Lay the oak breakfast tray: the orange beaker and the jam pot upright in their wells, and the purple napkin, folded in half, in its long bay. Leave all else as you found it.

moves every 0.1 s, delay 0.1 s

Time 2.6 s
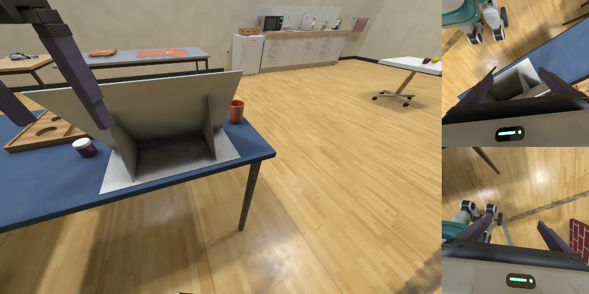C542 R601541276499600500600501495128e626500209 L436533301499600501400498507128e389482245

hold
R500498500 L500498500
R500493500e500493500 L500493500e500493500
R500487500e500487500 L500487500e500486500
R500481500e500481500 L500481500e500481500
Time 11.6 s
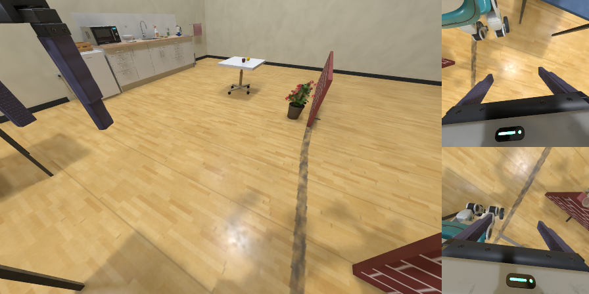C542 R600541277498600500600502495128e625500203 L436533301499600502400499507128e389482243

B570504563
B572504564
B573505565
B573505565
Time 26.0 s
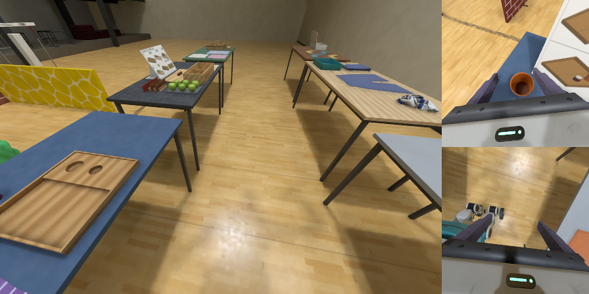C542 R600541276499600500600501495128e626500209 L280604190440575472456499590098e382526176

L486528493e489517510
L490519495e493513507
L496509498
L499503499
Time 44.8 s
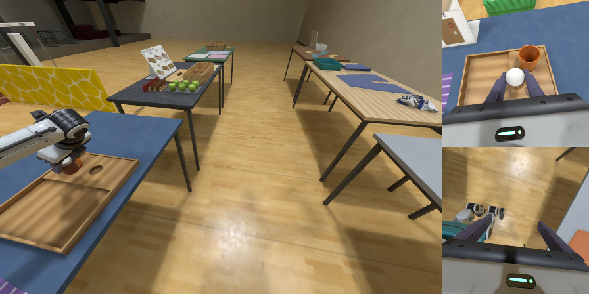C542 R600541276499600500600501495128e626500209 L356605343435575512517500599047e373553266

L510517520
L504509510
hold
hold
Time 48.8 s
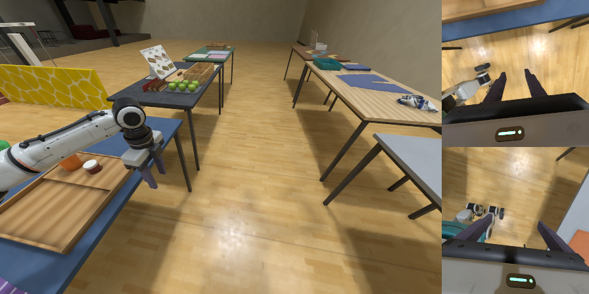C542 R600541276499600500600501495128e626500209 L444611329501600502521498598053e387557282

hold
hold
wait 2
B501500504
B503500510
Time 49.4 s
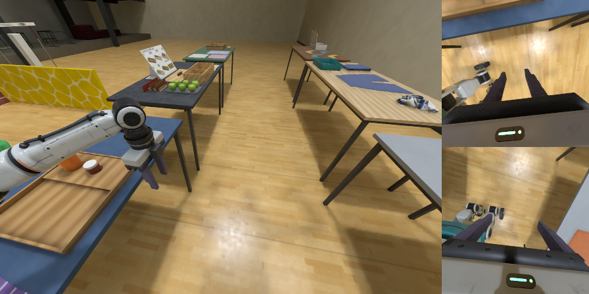C542 R600541276499600500600501495128e626500209 L445610329501600501521498598053e387557283

B505500517
B508500523
B510500530
R500500501 L499501500 B511501537
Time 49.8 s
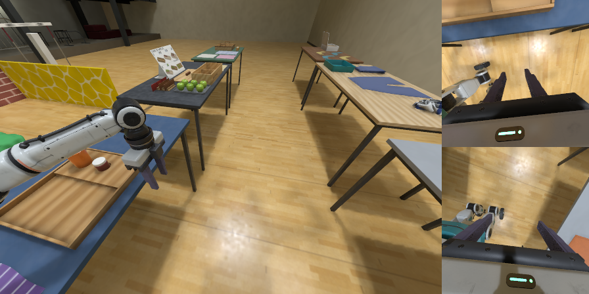C542 R600541276498600500600502495128e626500209 L445610329501600502521498598053e387557282

R499500501 B513501543
L499500500 B515501549
B517500555
B518501560
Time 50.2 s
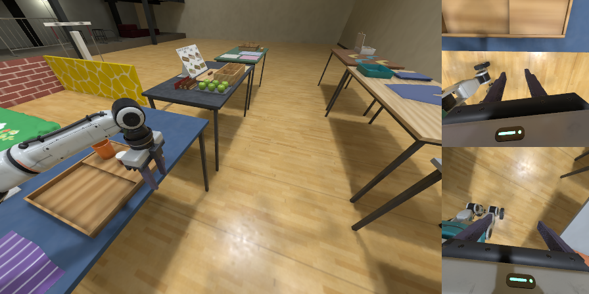C542 R600541277499600500600501495128e626500209 L444611329501600502521498598053e387557282

B519501564
L499500500 B521501568
R500500501 B522501572
B523502576
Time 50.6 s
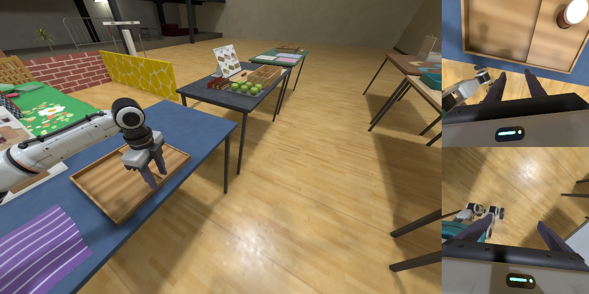C542 R600541277499600500600501495128e626500209 L444610329501600502521498598053e387557282

B524502578
B525502580
B525502582
B525502583
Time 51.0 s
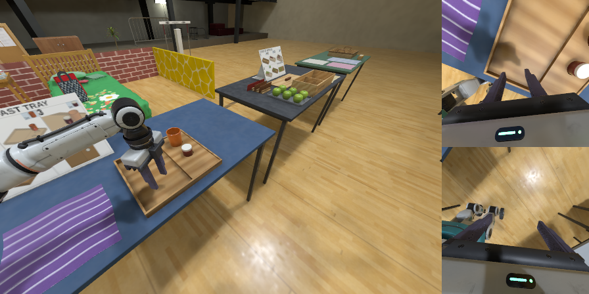C542 R600541277499600500600501495128e625499204 L444610329501600502521498598053e389557284

R499499500 B525502584
B525502584
B525502583
B525502581
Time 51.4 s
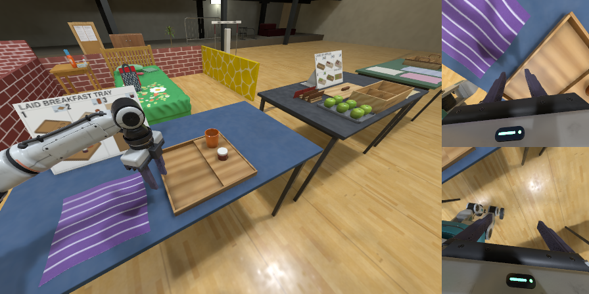C542 R600541277499600500600501495128e625499209 L444611329502600502521498598053e387557282

B524502579
B523502577
B523501574
B522501570
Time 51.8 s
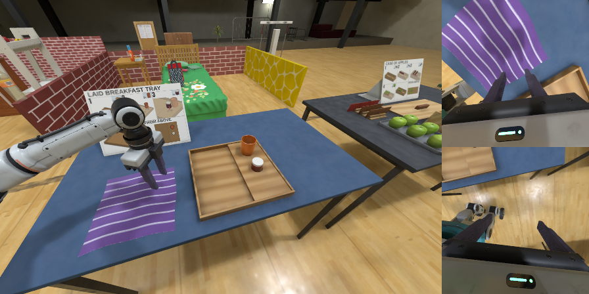C542 R600541277499600500600501495128e626499210 L444611329502600502521498598053e387557282

B520501566
R500500499 B518501562
B517501557
B516501552
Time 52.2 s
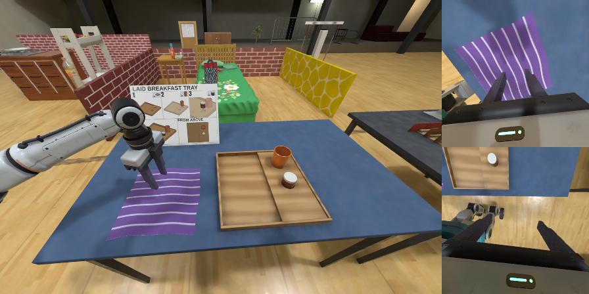C542 R600541277499600500600501495128e626499206 L444611329502600502521498598053e389557284

B514501546
B512500540
R500500499 B510500533
L501500500 B508500527
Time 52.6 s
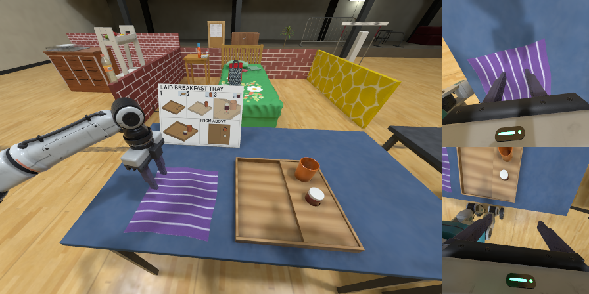C542 R600541277499600500600501495128e626499207 L444611329502600501521498598053e388557283

B506500520
R500500499 B504500513
L501500500 B502500506
R501500499
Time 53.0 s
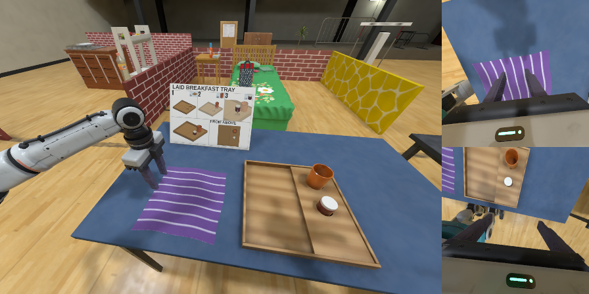C542 R600541276499600500600501495128e626500209 L444611329502600501521498598053e388557282

hold
hold
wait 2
R501501500500501500500
R504503499500504501500
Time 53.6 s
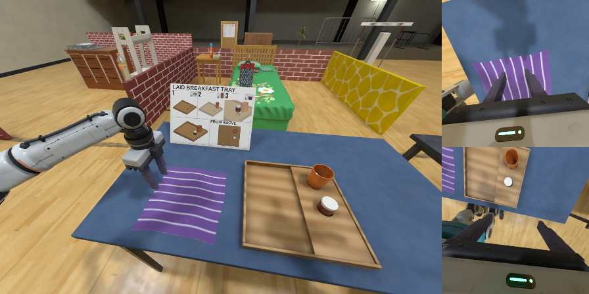C542 R601541276499600500600501495128e626500209 L445611329501600501521498598053e388557282

R506506499500507502500
R509509499500510502500
R511512499500513502500
R513516499499516503500
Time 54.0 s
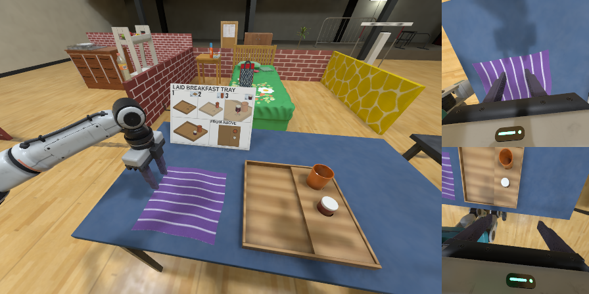C542 R604544276496600500598504483128e628503208 L445611329501600501521498598053e388557282

R513520500498518504500
R512524501498520505500
R510527501497522505500
R508530502496522504500e508526502
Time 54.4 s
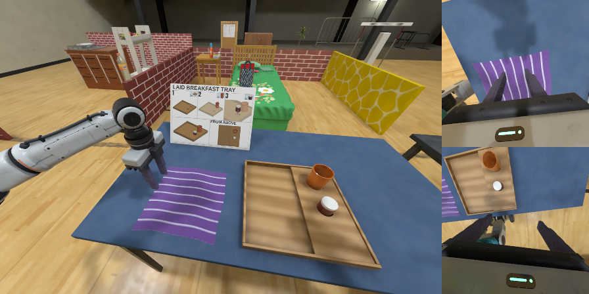C542 R610554276489599500589510455128e632513207 L445611329501600501521498598053e388557282

R505533505495522504500e509531507
R501535507494522503500e508532513
R496536509493521502500e507531516
R491536511492519501500e506531520
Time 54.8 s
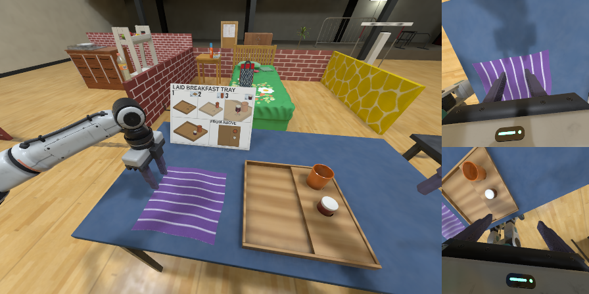C542 R612568278482598497568510427128e635526210 L445611329501600501521498598053e387557282

R486534515492517500500
R481533518493514499500e501528531 Le500500501
R475530523495509499500e499522535
R467524529498500498500e495519543
